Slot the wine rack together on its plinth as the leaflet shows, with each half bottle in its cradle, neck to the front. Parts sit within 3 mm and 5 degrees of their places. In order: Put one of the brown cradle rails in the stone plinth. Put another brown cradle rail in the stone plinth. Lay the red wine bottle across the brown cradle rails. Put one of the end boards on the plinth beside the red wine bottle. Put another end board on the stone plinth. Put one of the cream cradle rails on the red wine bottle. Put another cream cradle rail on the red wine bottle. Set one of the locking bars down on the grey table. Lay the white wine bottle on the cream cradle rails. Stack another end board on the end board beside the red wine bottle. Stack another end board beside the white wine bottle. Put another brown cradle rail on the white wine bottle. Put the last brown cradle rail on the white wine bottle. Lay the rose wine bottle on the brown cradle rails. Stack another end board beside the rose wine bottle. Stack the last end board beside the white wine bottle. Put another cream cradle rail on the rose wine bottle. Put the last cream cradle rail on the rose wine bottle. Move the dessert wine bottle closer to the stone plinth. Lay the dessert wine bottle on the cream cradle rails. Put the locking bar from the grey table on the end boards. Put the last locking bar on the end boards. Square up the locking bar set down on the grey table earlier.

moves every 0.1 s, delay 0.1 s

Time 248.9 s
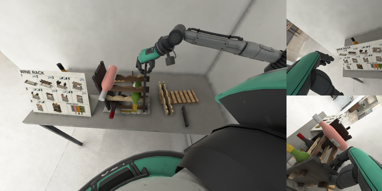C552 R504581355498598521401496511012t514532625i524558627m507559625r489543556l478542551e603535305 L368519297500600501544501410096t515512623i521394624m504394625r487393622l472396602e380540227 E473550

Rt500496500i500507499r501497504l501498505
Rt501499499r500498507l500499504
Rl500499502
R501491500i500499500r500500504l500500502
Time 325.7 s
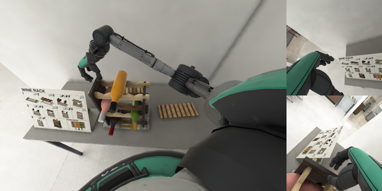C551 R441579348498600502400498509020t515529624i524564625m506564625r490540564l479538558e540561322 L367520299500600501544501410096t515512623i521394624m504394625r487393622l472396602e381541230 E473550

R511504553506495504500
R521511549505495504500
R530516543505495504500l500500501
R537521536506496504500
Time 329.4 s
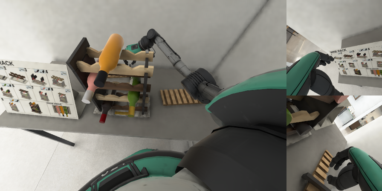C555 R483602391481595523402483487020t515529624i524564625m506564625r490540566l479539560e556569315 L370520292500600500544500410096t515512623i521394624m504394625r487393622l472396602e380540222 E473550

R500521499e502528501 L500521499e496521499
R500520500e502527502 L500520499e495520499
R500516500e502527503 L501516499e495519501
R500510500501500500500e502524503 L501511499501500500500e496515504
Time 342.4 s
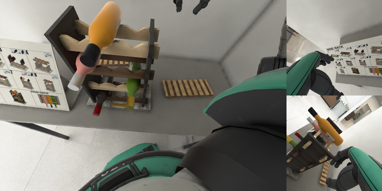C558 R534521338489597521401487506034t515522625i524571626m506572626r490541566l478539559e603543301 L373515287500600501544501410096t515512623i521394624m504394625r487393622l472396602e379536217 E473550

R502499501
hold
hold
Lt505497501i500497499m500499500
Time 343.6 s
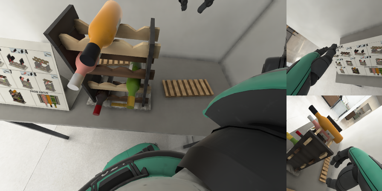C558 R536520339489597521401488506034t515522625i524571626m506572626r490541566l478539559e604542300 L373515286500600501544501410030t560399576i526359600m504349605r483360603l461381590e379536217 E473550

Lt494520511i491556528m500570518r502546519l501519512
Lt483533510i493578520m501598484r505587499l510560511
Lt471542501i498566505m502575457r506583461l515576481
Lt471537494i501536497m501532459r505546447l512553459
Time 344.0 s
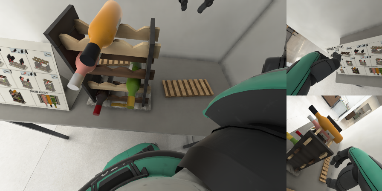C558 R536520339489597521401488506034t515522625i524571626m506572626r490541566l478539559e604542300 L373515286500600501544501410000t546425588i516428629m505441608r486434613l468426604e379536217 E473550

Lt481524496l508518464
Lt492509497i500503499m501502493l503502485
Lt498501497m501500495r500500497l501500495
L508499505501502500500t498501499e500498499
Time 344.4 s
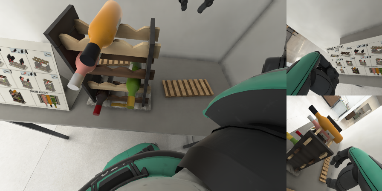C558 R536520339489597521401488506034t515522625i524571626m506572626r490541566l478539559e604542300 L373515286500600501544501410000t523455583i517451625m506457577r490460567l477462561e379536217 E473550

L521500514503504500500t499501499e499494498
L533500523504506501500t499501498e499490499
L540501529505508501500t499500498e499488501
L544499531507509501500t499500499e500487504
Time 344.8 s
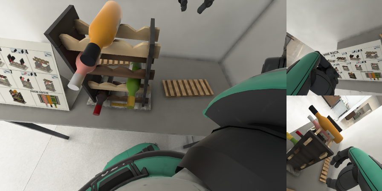C558 R536521339489597521401488506034t515522625i524571626m506572626r490541566l478539559e604543300 L383515293499600505538505408000t522456581i517452625m507456574r490460566l478461560e379534217 E473550

L545501531507509500500e502494513
L545500532507509500500e505500523
L545500533506510501500e507502528
L546500532506510501500
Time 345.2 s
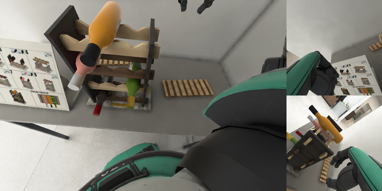C558 R536521339490597521401488506034t515522625i524571626m506572626r490541566l478539559e604543300 L402515307499599514526514404000t521455581i517452625m507456574r490460566l478461560e380531223 E473550

L545500531507509501500
L545500531507509501500
L544500531507509501500
L544500532507509501500
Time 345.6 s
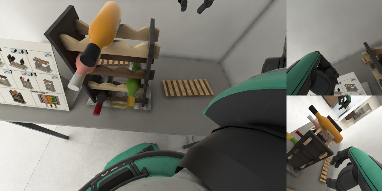C558 R536521339490597521401488506034t515522625i524571626m506572626r490541566l478539559e604543300 L421515320500597522512522403000t521455581i517452625m507456574r490460566l478461560e385532235 E473550

L544500532507509501500
L544501531506509501500
L542501529506509501500
L534505523505507501500
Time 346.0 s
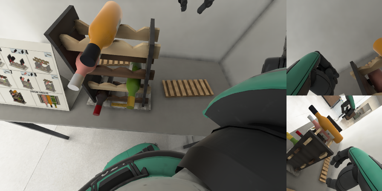C558 R536521339490597521401488506034t515522625i524571626m506572626r490541566l478539559e604543300 L439515334502595530499530405000t521455581i517452625m507456574r490460566l478461560e392532248 E473550

L521513514504504500500
L509515507
L502508502
hold
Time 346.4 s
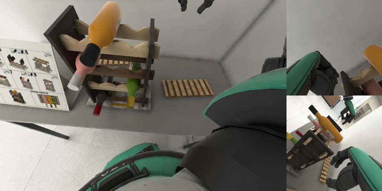C558 R536521339489597521401488506034t515522625i524571626m506572626r490541566l478539559e604543300 L447519339503594534494534406000t521455581i517452625m507456574r490460566l478461560e396535253 E473550

hold
hold
L501506501
L501512502
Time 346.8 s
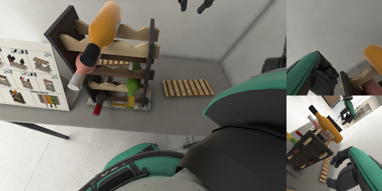C558 R536521339489597521401488506034t515522625i524571626m506572626r490541566l478539559e604543300 L448519339503594535494535406000t521455581i517452625m507456574r490460566l478461560e396535253 E473550

L501514502
L501510501e497503496
L501507500
L500505500
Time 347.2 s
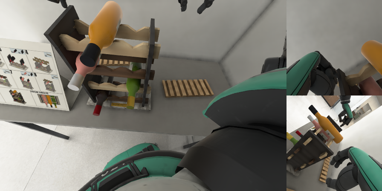C558 R536521339489597521401488506034t515522625i524571626m506572626r490541566l478539559e604543300 L448525340503594534494535406000t521455581i517452625m507456574r490460566l478461560e396537252 E473550

L499505500
L499505500
L499506499
L499506500
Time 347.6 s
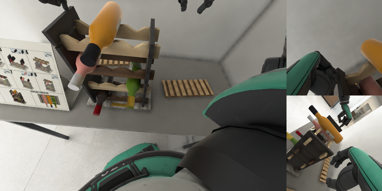C558 R536521339489597521401488506034t515522625i524571626m506572626r490541566l478539559e604543300 L448526340503594535494535407000t521455581i517450625m507456574r490460566l478461560e395538251 E473550

L500507500
L501507501499501500500
hold
Li501504499
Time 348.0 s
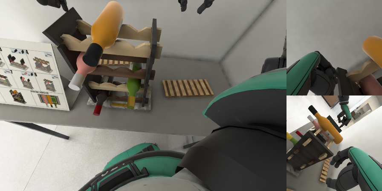C558 R536521339489597521401488506034t515522625i524571626m506572626r490541566l478539559e604543300 L447527340503593535494535407000t521455581i517449626m507456574r490460566l478461560e395539250 E473550

Li501504499
Li501505498
hold
Li501506498
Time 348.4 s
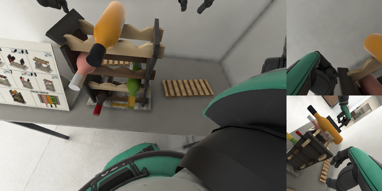C558 R536521339489597521401488506034t515522625i524571626m506572626r490541566l478539559e604543300 L447527340503594535494535407000t521455581i517450625m507456574r490460566l478461560e395539250 E473550

Li500503499
Li500504499
Li501504498
L503501499
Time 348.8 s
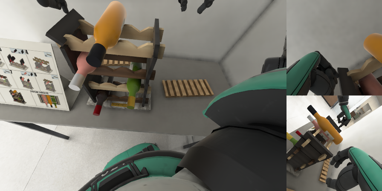C558 R536521339489597521401488506034t515522625i524571626m506572626r490541566l478539559e604543300 L447527340503594535494535407000t521456581i517452625m507456574r490460566l478461560e395539250 E473550

L504500499499500500500i501505498
L504500499i500501500
L503499499
Li500504499
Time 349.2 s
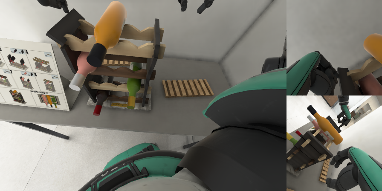C558 R536521339489597521401488506034t515522625i524571626m506572626r490541566l478539559e604543300 L448527340503594534494534406000t521456581i517452624m507456574r490460566l478461560e395539250 E473550

L502499500
L502499500
L502498500
L501498499
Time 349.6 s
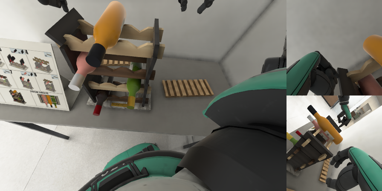C558 R536521339489597521401488506034t515522625i524571626m506572626r490541566l478539559e604543300 L448526340503594534494534406000t521456581i517453624m507456574r490460566l478461560e396538251 E473550

L501498499i500502499
L500498500
L500497500i500502499
L500496500i500499500
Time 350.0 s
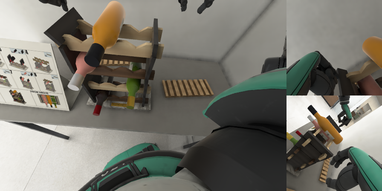C558 R536521339489597521401488506034t515522625i524571626m506572626r490541566l478539559e604543300 L448526340503594534494534406000t521456581i518456623m507456574r490460566l478461560e396538251 E473550

L500495500i499497501
L500494500i499496502
L500494500
L500496500
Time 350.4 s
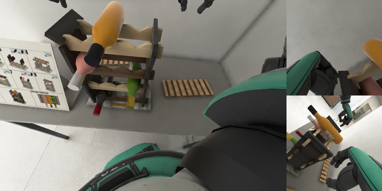C558 R536521339489597521401488506034t515522625i524571626m506572626r490541566l478539559e604543300 L448524340503594534494534406000t521456581i517452625m507456574r490460566l478461560e396537252 E473550

hold
hold
R484500491501499501500t500502499i500497499m500499499
R468501482503499502500t500507499i500495499m500497499r500500499
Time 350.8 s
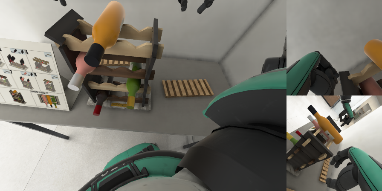C558 R536521338489597521401488506034t515522625i524571626m506571626r490541566l478539559e604543300 L448523340503594534494534406000t521456581i517452625m507456574r490460566l478461560e396537252 E473550

R457503476504499503500t500503500i500498500r500499500
R454505475504499503500t500502500i500499500m500499500
R459507478503499503500t500499500i500501500m500499500
R469506483502500503500t500499500
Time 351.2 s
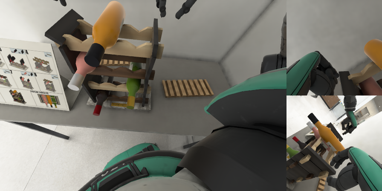C558 R518522329486596526401485503027t515526624i524568625m506569625r490540566l478539559e603541302 L448523340503594534494534406000t521456581i517452625m507456574r490460566l478461560e396537252 E473550

R482504490501500503500
hold
hold
hold
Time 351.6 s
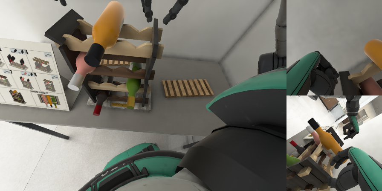C558 R512524326484595527402482503028t515526624i524568625m506568625r490540566l478539559e602540304 L448523340503594534494534406000t521456581i517452625m507456574r490460566l478461560e396536252 E473550

hold
R500506499
R499513499
R500517499
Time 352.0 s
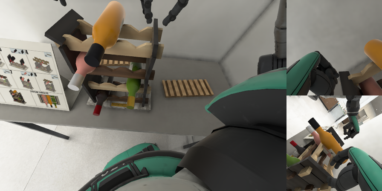C558 R512526326483595527402482503028t515526624i524568625m506568625r490540566l478539559e602541303 L448523340503594534494534406000t521456581i517452625m507456574r490460566l478461560e396537252 E473550

R500517500
R500514500
R500510500
R500506499 L500499499
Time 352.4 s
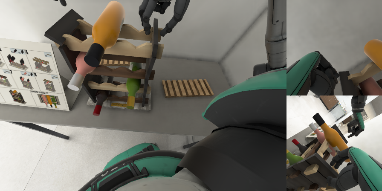C558 R512532326483595527402482503028t515526624i524568625m506568625r490540566l478539559e602547300 L448523340503594534494534406000t521456581i517452625m507456574r490460566l478461560e396537252 E473550

R500503499
hold
R500500500
Rt500504500i500495500m500496500 L500500500
hold
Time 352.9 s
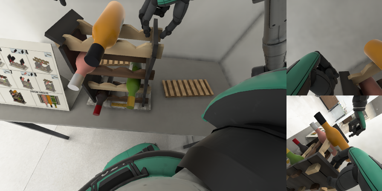C558 R512533325483595527402482503027t515526624i524568625m506568625r490540566l478539559e602548300 L448523340503594534494534406000t521456581i517452625m507456574r490460566l478461560e396536252 E473550

Rt500504500i500495500m500496500
Rt500504500i500495500m500496500
Rt500504500i500495500m500496500
Rt500504500i500495500m500496500
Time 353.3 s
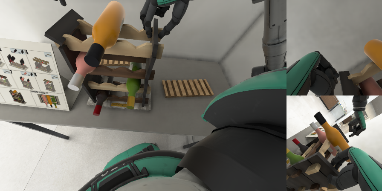C558 R512533325483595527402482503016t515531624i524561626m506562625r490540566l478539559e602548300 L448523340503594534494534406000t521456581i517452625m507456574r490460566l478461560e396537252 E473550

Rt500504500i500495500m500496500
Rt500504500i500499499m500496500
Rt500499500i500500499m500498500
Rt500504499i499496499r500501499
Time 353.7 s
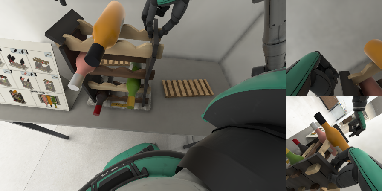C558 R512533325483595527402482503010t515534625i524559625m506559625r490540566l478539559e602548300 L448523340503594534494534406000t521456581i517452625m507456574r490460566l478461560e396537252 E473550

Rt501509497i499493498m500498498r500500497l501500498
Rt501511497m500497498
R500500500i499493498m500496498r500500497l501501497
Rr500500497
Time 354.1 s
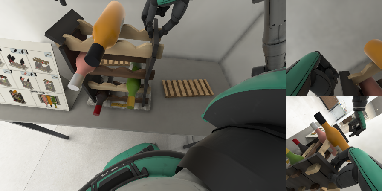C558 R512533325483595527402482503008t515535624i524558625m506558625r490540563l479539557e602548300 L448523340503594534494534406000t521456581i517452625m507456574r490460566l478461560e396537252 E473550

R499500500r500500497l501501498
R498500500r500500497l500500498
R497500500
Rr500501497l500500498
R498500500
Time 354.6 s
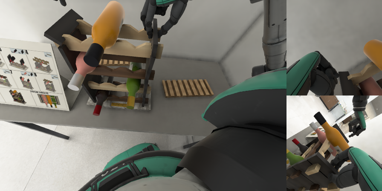C558 R511533325483595527402482503008t515535624i524557626m506558625r490540560l479540554e602548300 L448523340503594534494534406000t521456581i517452625m507456574r490460566l478461560e396537252 E473550

R497500500r500501498l500501498
hold
R498500500
Rr500501499l500501499
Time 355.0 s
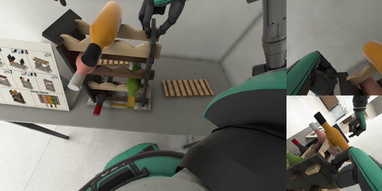C558 R510533326483595527402482503008t515535624i524557626m506558625r490541557l478541552e602547301 L448523340503594534494534406000t521456581i517452625m507456574r490460566l478461560e396537252 E473550

R499500500
hold
Rr499502499
hold
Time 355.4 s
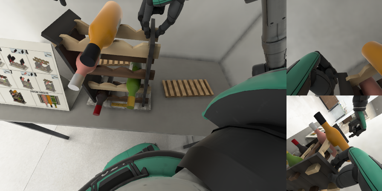C558 R509533326483595527402482503008t515535624i524557626m506558625r490542556l478542551e602547301 L448523340503594534494534406000t521456581i517452625m507456574r490460566l478461560e396537252 E473550

hold
L497491500
L494483500
L493481500
L494484500
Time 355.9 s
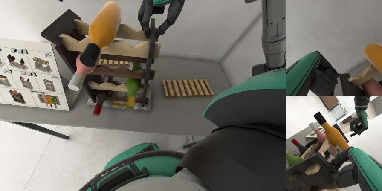C558 R509533326483595527402482503008t515535624i524557626m506558625r489543556l478542551e602547301 L447520340503594534494534406000t521456581i517452625m507456574r490460566l478461560e396535252 E473550

L496490500
hold
hold
hold
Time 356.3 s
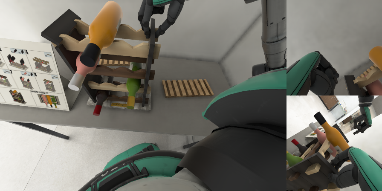C558 R509534326483595527402482503008t515535624i524557626m506558625r489543556l478542551e602547301 L445516340503594534494534406000t521456581i517452625m507456574r490460566l478461560e396532253 E473550

Lt500500502i500497501m500500501
Lt499502517i499483504m499499511
Lt497519538i501468505m498491532
Lt495542539i505454499m499462545l501500500
Lt495551522i506462496m501441535
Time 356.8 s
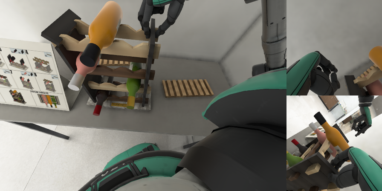C558 R509534326483595527402482503008t515535624i524557626m506558625r489543556l478542551e602547301 L445516340503594534494534406011t519465611i517427629m505452600r490460566l478461560e396532253 E473550

Lt498534506i505476496m502458517
Lt499517498i503487496m501477501
Lt500507498i502493498m500490499
hold
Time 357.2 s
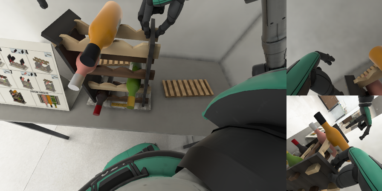C558 R509534326483595527402482503008t515535624i524557626m506558625r489543556l478542551e602547301 L445516340503594534494534406096t515509624i523396625m506399626r490460566l478461560e396533253 E473550

L500500500501502500500t500493501i500507501m500505500
L498502498503509499500t500486501i500512501m500512500
L495503496505515498500t500484501i500513500m500512500
L494504495506517497500t499487500i500511500m500512500
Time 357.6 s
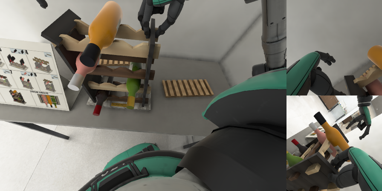C558 R509534326483595527402482503008t515535624i524558626m506558625r489543556l478542551e602547301 L445516340507593536487537408081t516501624i524405625m506404625r490460566l478461560e395534252 E473550

L494503496506518497500t499487500i500513500m500512500
L494503496506518497500t500486500i500513500m500512500
L494503496506518497500t500488500i500512500m500512500
L494503496506517497500t500490500i500512500m500512500
